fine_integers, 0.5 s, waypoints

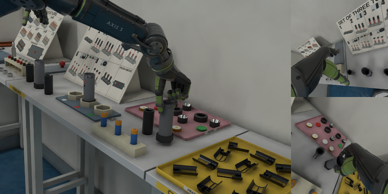R 259 -710 111, 0 0 -100, 97 -25 0, 20, tips 15 22 124, 15 70 125, 7 43 73, -10 40 65, -22 39 58. L 465 -14 259, 0 0 -100, -100 0 0, 96, tips 15 12 123, 21 -106 124, 4 -106 125, -13 -107 122, -28 -104 102. Base. Camera -569 -1053 422, 85 43 -31, 47 -88 7
25854,-71011,11056,-24842,-19182,10,1977,1507,2171,12418,1487,6977,12486,659,4320,7259,-1002,4020,6461,-2163,3941,5818,46534,-1361,25921,-22218,22206,46,9600,1503,1195,12310,2112,-10563,12425,398,-10616,12531,-1257,-10692,12153,-2814,-10435,10223,0,0,0

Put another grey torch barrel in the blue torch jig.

26324,-69276,19843,-21450,-22935,19,430,1607,3879,12016,1700,5296,12048,666,4326,6690,-994,4014,5906,-2050,4040,5464,46501,-1315,25939,-22216,22209,20,9600,1503,1195,12310,2112,-10563,12425,398,-10616,12531,-1257,-10692,12153,-2814,-10435,10223,0,0,0
